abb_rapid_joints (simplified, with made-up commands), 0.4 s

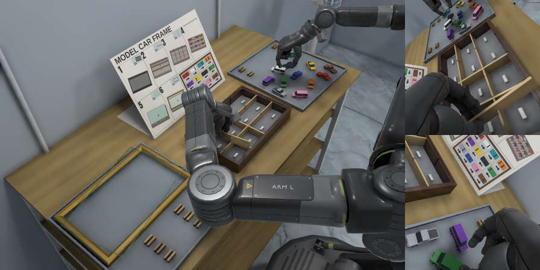R joints 69 85 -73 99 96 -47 -15, 461 -436 94, 0 0 -100, 90 43 0, 15, tips 15 25 124, 16 68 125, 6 44 74, -10 40 66, -22 39 59. L joints 83 26 -85 82 104 -60 -40, 499 4 87, 0 1 -100, 0 100 1, 1, tips 15 -39 125, 24 -55 125, 7 -55 126, -10 -41 62, -21 -40 56. Torso joints 264. Base. Camera 129 701 868, 38 -60 -71, -85 -52 -1
T_ROB_R: MoveAbsJ [69.0,84.7,-72.7,99.2,95.6,-47.0,-15.0], v10, fine, tool0;
T_ROB_R: g_MoveTo 15.4;
T_ROB_R: Set_thumb [15.0,25.4,124.1];
T_ROB_R: Set_index [15.6,67.9,124.8];
T_ROB_R: Set_middle [6.1,43.7,74.3];
T_ROB_R: Set_ring [-9.8,40.3,66.0];
T_ROB_R: Set_little [-21.5,39.5,59.5];
T_ROB_L: MoveAbsJ [83.3,25.9,-84.7,82.1,103.6,-60.0,-40.5], v10, fine, tool0;
T_ROB_L: g_MoveTo 0.9;
T_ROB_L: Set_thumb [15.3,-38.9,125.0];
T_ROB_L: Set_index [23.9,-55.2,125.3];
T_ROB_L: Set_middle [6.7,-54.6,126.0];
T_ROB_L: Set_ring [-9.7,-41.1,62.1];
T_ROB_L: Set_little [-21.1,-39.6,56.2];
Set_torso [264.4];
Set_base [0.0,0.0,0.0];

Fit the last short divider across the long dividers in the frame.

T_ROB_R: MoveAbsJ [68.9,84.6,-72.8,99.3,95.5,-46.8,-15.0], v10, fine, tool0;
T_ROB_R: g_MoveTo 15.5;
T_ROB_R: Set_thumb [15.2,25.1,124.2];
T_ROB_R: Set_index [15.4,68.1,124.8];
T_ROB_R: Set_middle [5.9,43.6,74.2];
T_ROB_R: Set_ring [-9.8,40.4,65.4];
T_ROB_R: Set_little [-21.1,39.4,58.8];
T_ROB_L: MoveAbsJ [83.5,9.9,-84.8,69.0,104.6,-61.2,-44.8], v300, fine, tool0;
T_ROB_L: g_MoveTo 0.0;
T_ROB_L: Set_thumb [15.3,-43.7,123.7];
T_ROB_L: Set_index [23.4,-53.0,125.4];
T_ROB_L: Set_middle [6.5,-52.1,124.8];
T_ROB_L: Set_ring [-9.8,-41.1,61.7];
T_ROB_L: Set_little [-21.1,-39.6,55.8];
Set_torso [266.0];
Set_base [0.0,0.1,0.0];
